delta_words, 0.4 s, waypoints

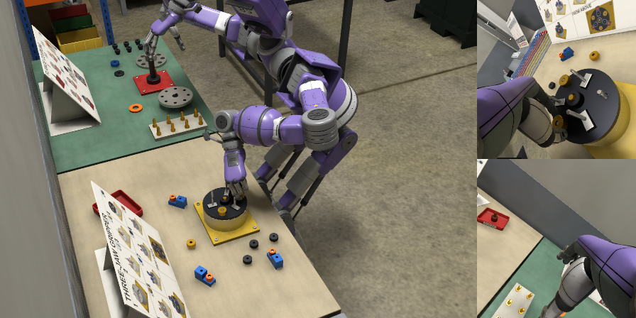R -267 880 1647, 0 100 0, -90 0 -43, 96, tips 15 -12 123, 21 106 124, 4 106 125, -13 107 122. L -22 1121 1193, 25 97 -1, 6 0 100, 10, tips 15 -29 125, 15 -65 125, 7 -44 69, -10 -41 61. Base. Camera 1211, -1 64 77, 100 2 0

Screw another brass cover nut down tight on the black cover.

R right 0 L right 1 away 1 cw 52 close 10t501478493i503521492m500500497r500499496 B500500500
